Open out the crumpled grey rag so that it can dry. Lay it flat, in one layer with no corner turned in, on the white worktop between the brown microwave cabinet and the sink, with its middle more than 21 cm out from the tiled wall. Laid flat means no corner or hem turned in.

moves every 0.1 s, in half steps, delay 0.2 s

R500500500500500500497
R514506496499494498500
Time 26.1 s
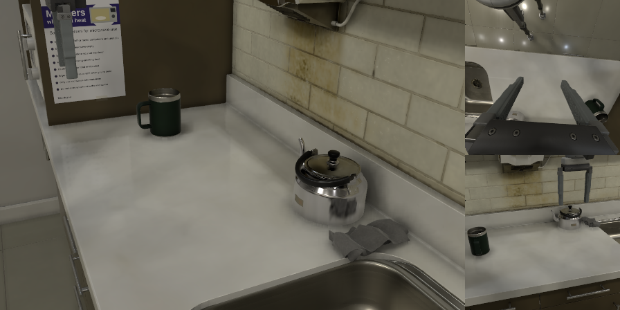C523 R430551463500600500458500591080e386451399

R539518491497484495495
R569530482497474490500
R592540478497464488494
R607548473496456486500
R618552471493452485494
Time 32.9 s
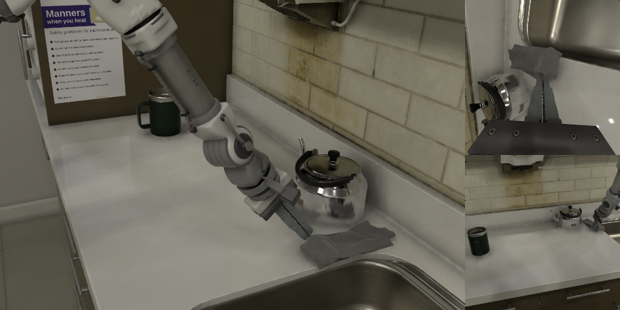C523 R539618438558578523434562458002e451501410

hold
hold
hold
hold
R494502501500504500500
R473502509499518503500
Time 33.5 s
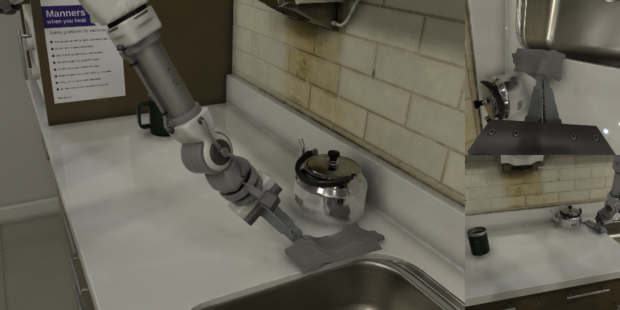C523 R533618435563574522435566463002e446499418

R449500519498536504500
R431498530498546504500
R426498535498550504500
R430500539500554504500
R435500544501558506500
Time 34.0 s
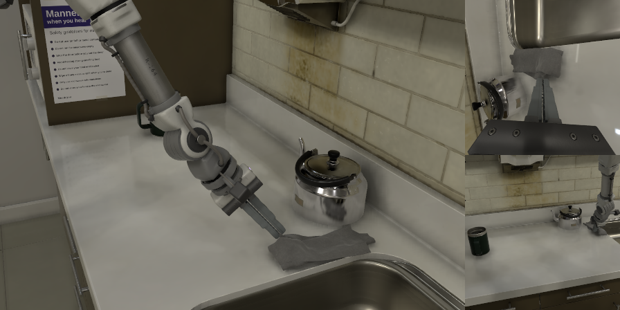C523 R526618438564576510428565475002e435499436

R436500552504558507500
R435500562504558507500
R435502567504558507500
R435502570504554507500
R437504573506546506500
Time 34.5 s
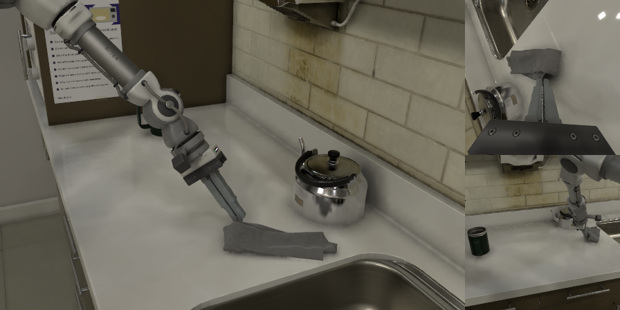C523 R508618450558579481422560515002e406512462

R443504576506538506500
R447504579508534505500e487536510
R449504582509532507500e494536506
R450502584509530507500
R453502584508528505500
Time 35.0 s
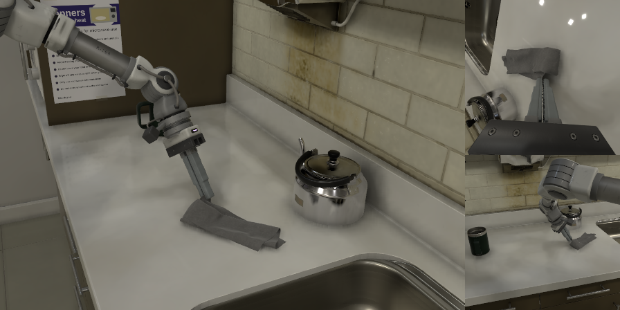C523 R491618472540584463434554552002e395525469

R455504585508524505500
R457504584508518505500
R466502572507512503500
R473502556505508501500
R486502532504506502500
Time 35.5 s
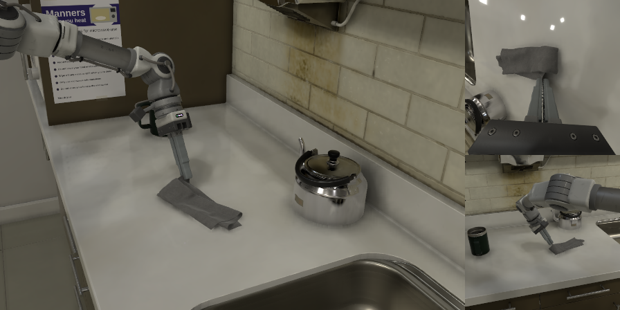C523 R478619494527588461446548570002e399534469

hold
hold
hold
R500502500502498499500
R499518505505496501500
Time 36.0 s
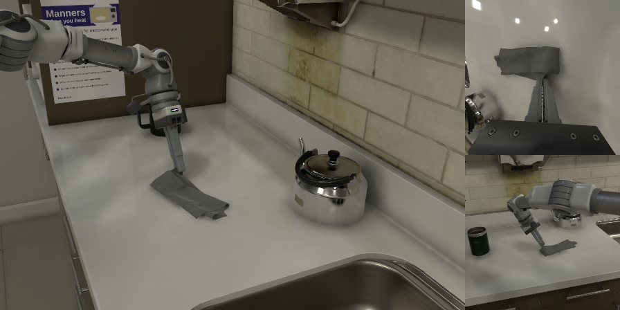C523 R475619502524589462449545573002e403538468

R498532508508494505500
R500526507506494506500
hold
hold
hold
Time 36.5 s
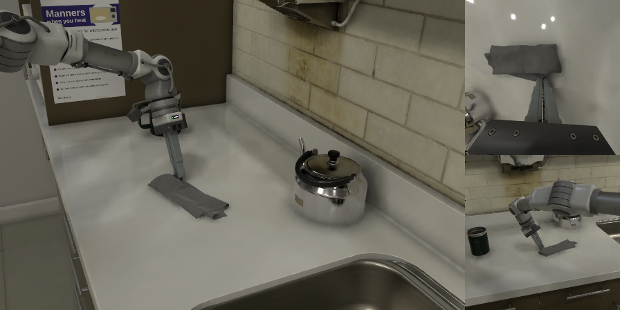C523 R475624503523591466445541573002e403539468

R498500501500500500514
R498498504
R499496505
R499498505
R498498504
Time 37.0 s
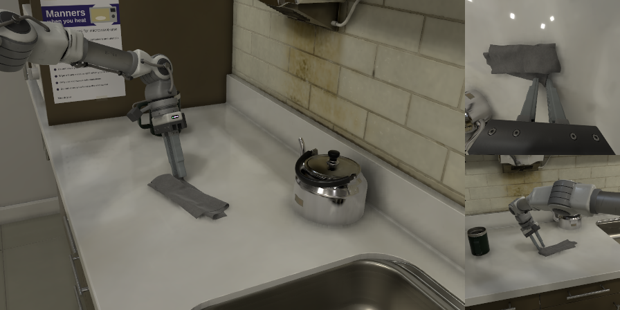C523 R474624504523591466445541573016e403539468

R496492505503500501500
R497474507511494510500
R498454504519486519505e493428497
R505450481523478523500e495404491
R511456456523470523500e506396483
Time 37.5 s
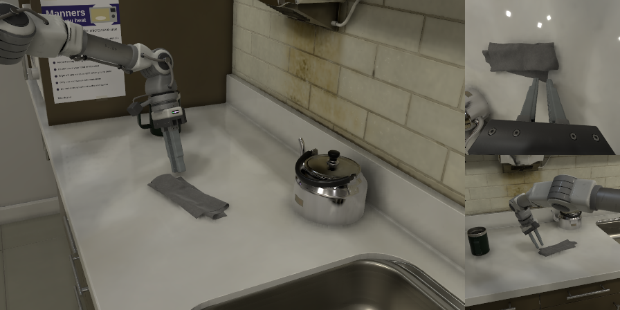C523 R474620505520594472441534573017e402535468

R521470427521464523500e521398469
R528484406516458519500
R528494399515456517500
R529498396514456515500
R531508404509464511500
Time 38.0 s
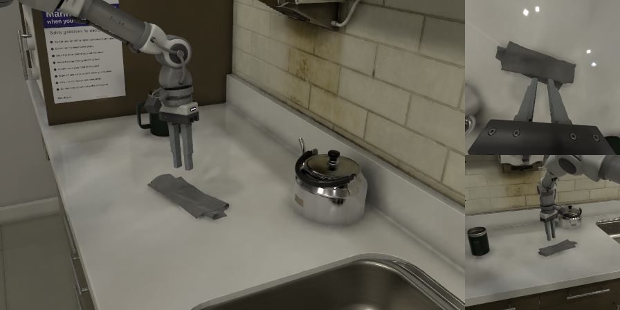C523 R478612489506600494416508554021e405510462

R528518415503474505500e541486468
R523520433498484501500e528498481
R517518450497488499500e522500487
R511510475e514500492
R504506491500498500500e503502498
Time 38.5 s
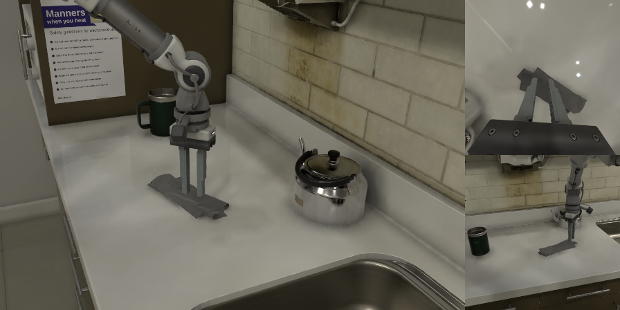C523 R485615466500600500405500531021e418500450

hold
hold
R501522497
R502544496
R504550495
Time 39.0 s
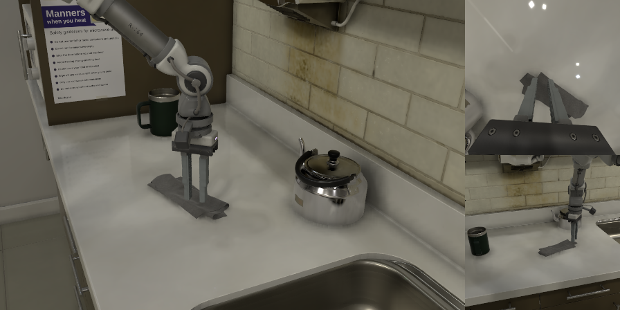C523 R486616464500600500404500529021e420500449

R503538498
R500522500
hold
hold
hold
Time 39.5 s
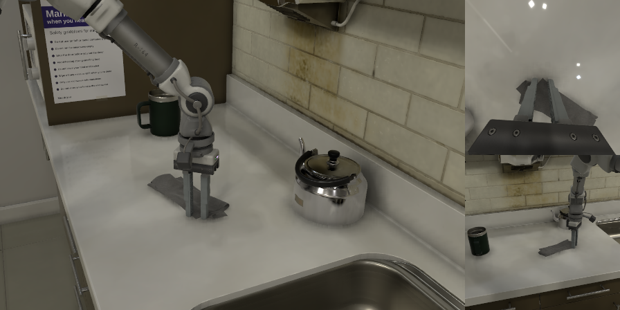C523 R487625464500600500404500529021e423506450

R499504498500500500497
hold
R498502501500500500497
hold
R500502500498500501497
R499502498
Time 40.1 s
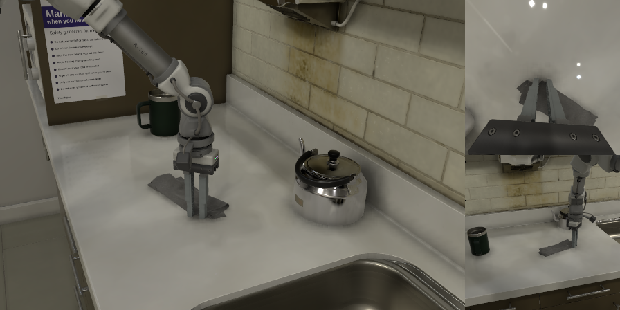C523 R487625464501600500404500529015e423505450

R499502498500500500497
hold
R500502500501500502497
hold
R500502500500500500497
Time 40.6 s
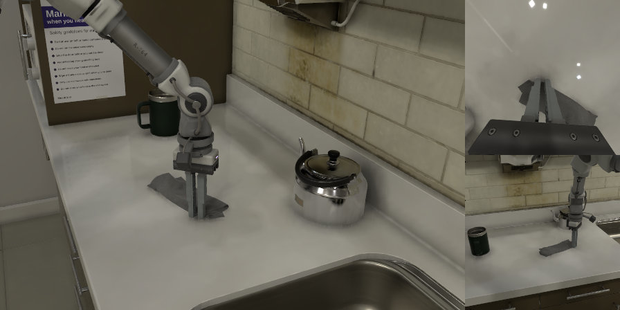C523 R486625463501600500404501529009e423505450

hold
hold
R500502500498500501506
hold
R500502500500500500506
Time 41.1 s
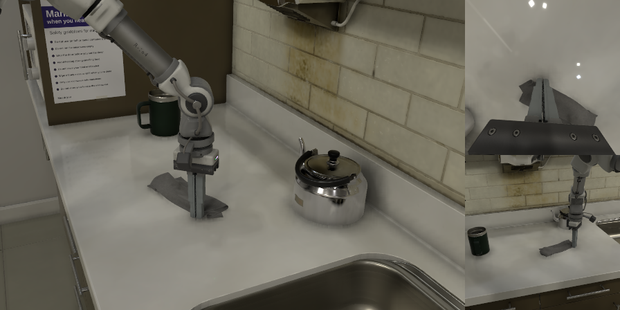C523 R487625464500600500404500529002e423505450

R498494501
R498484504
R497470507
R496460509
R496458512
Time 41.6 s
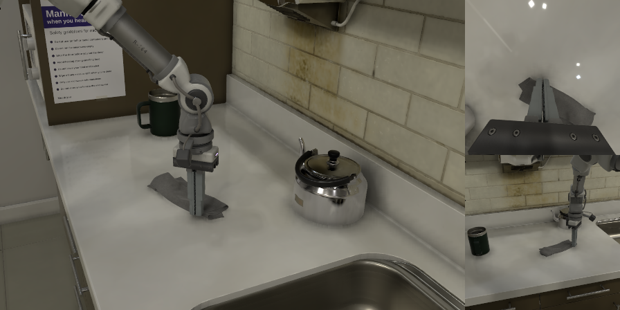C523 R486623464500600500404500529003e423505450

R497462514e481484504
R497470511
R499486505
hold
hold
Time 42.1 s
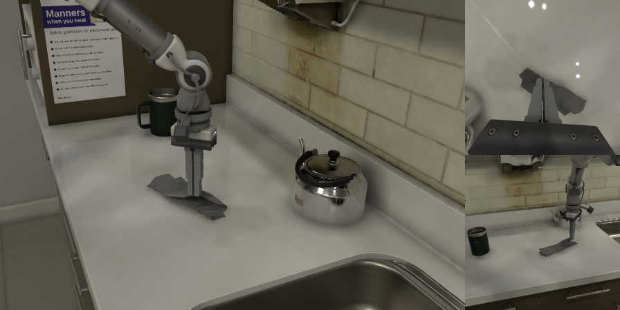C523 R485614467500600500404500529003e419499450

hold
R496474505
R491446508
R484426508
R476426503
R462444483498502501500
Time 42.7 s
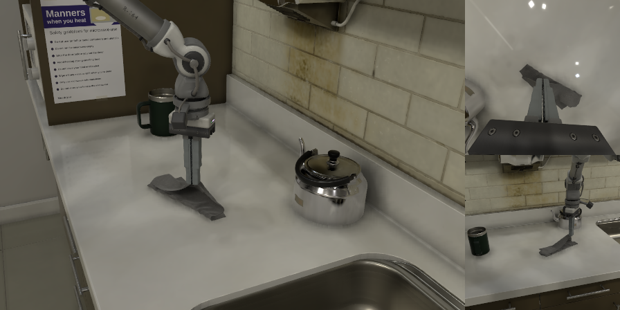C523 R484606468500600500404500529003e417496449

R451472462498506501500e458454485
R450504448500506500500e468464486
R453526442500506500500e483476487
R458542441e497486490
R463550443498504501500e507494491
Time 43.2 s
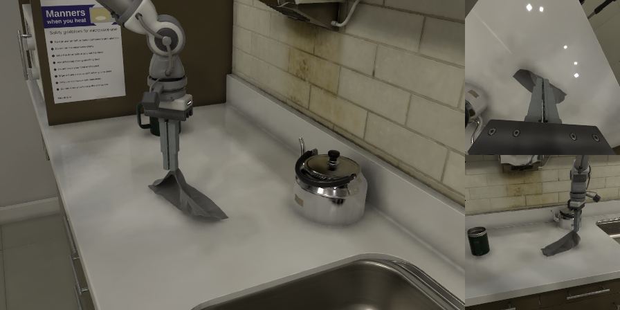C523 R474597462500600500405500532003e407483445

R467556445498506501500e516502492
R471560448500506500500e523508496
R474564453500506500500e530514496
R477566458500506500500e536520495
R478562464e538522493
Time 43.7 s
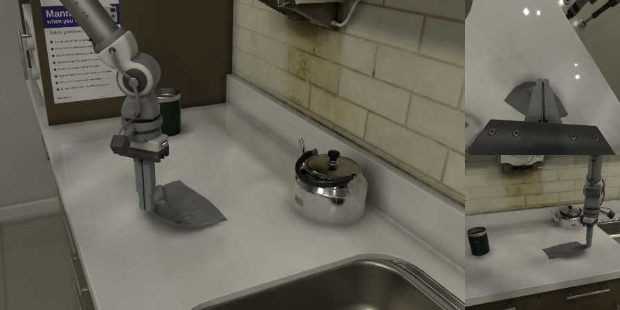C523 R464611447500600500407500537003e409482443

R484548473e534518494
R491528485e520510495
Re508504498
hold
hold
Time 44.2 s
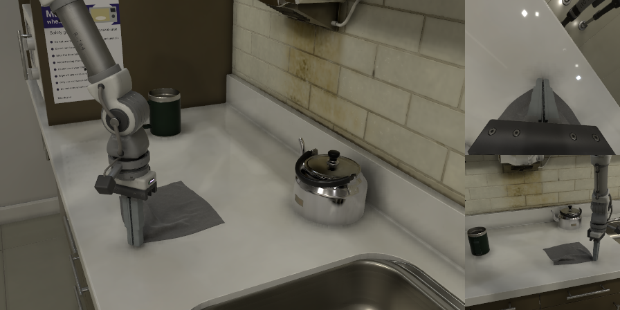C523 R459625438500600500408500539002e418486441

hold
hold
hold
R500500500500500500516
hold
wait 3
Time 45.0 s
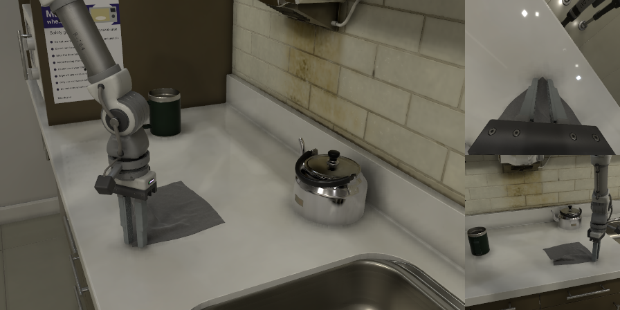C523 R459625438500600500408500539018e418486441

R500498500
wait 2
R500496500
R499476498
R495454503500502500497
R486450532500514500500
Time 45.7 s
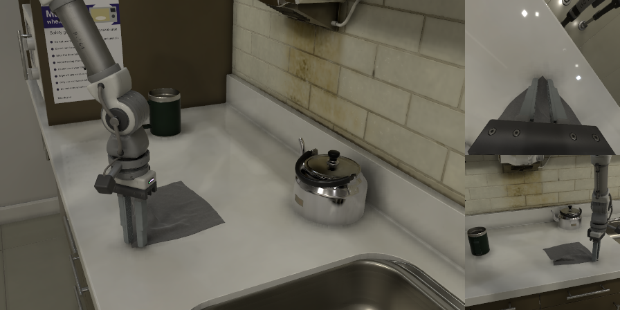C523 R459624438500600500408500539018e417486441

R477462563500526500497
R471478587500536500500e428510548
R470490597500542500497e430524554
R467498601500542500500e435532551
R469504596500540500497e444534543
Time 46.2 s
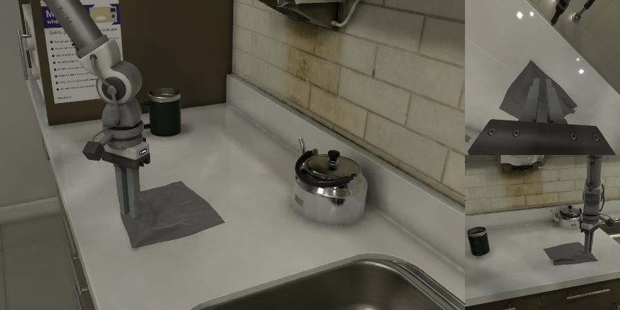C523 R456614447500600500414500551012e404482446

R470512590500536500500e454538539
R474518581500530500500e462540534
R478518564501522502500e472534526
R483514545503516501500
R491508524502510499500
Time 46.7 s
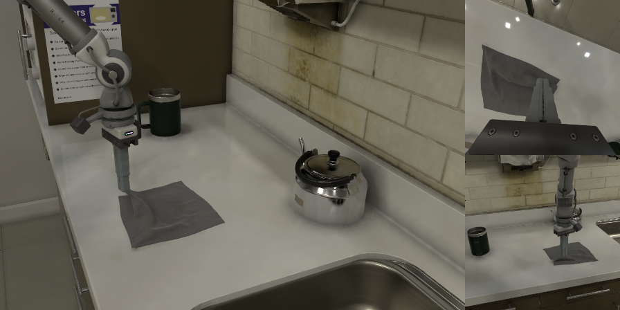C523 R448616475500600499439501580000e390492458

R496502509
hold
hold
R496520498
R493540497
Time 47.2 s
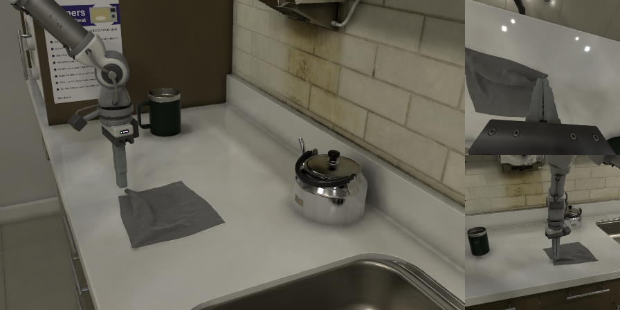C523 R445618481500600500446500584000e387495460

R495542496
R499528498
R500516500
R497504499
R483504491
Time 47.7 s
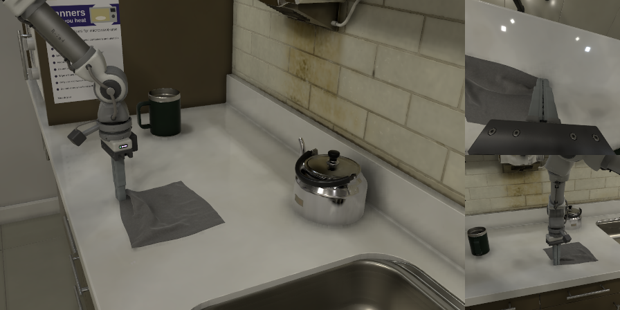C523 R444625480500600500446500584000e389499462

R467504485
R458504481
R455504483
R456504489e474490499
R459504494
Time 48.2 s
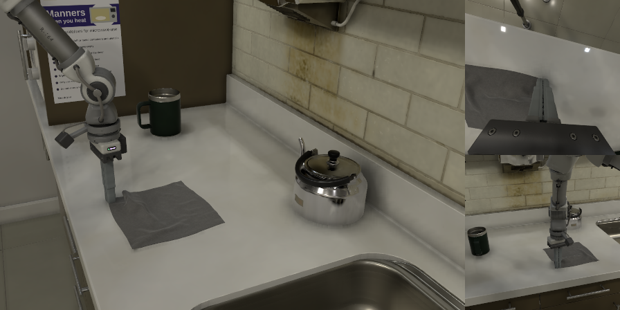C523 R438625478501600500446500584000e387496461

R473504498
hold
hold
hold
R497480499
R497456502498500501511
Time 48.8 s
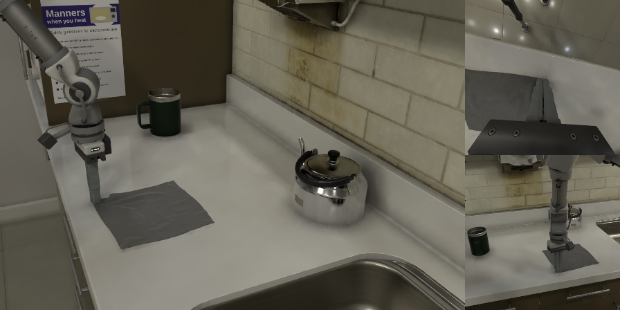C523 R432625477501600500446500584000e382494460

R490438511
R481434519500500500525
R473430528e453466477
R468426533500500500515e451470476
R471436529e460476480
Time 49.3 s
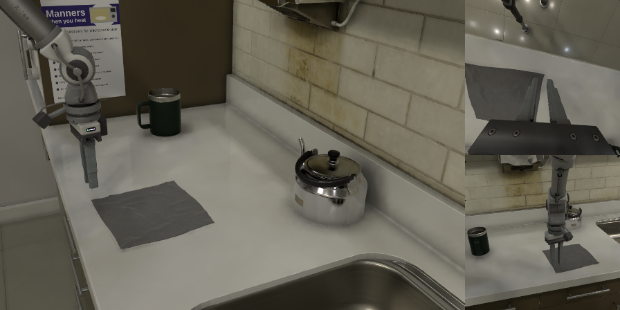C523 R429614479500600500446500584026e376487456

R480454521e474484483
R491476512e486492492
hold
hold
hold
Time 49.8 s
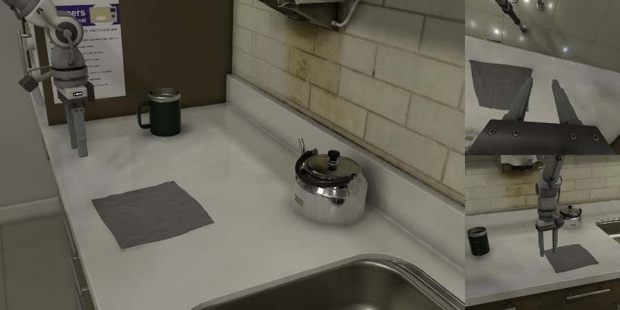C523 R423600485500600500446500584041e367481451

hold
hold
hold
hold
hold
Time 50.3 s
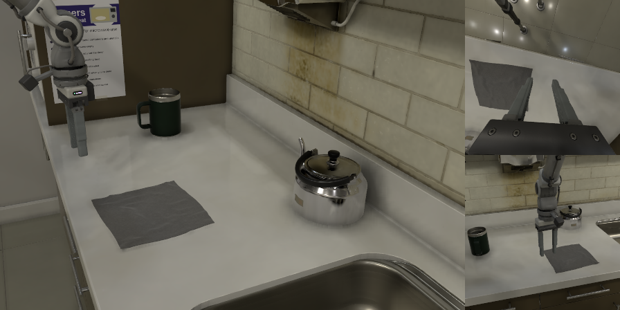C523 R423600485500600500446500584041e367481451

hold
hold
hold
hold
hold
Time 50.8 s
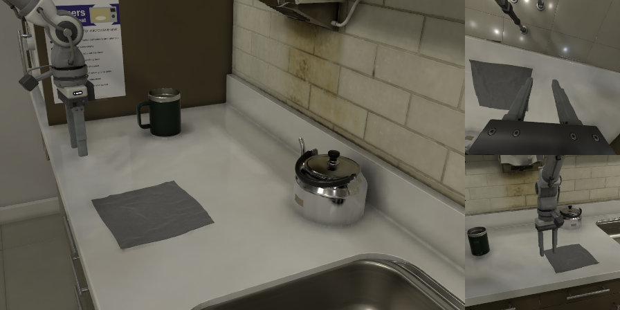C523 R423600485500600500446500584041e367481452

done
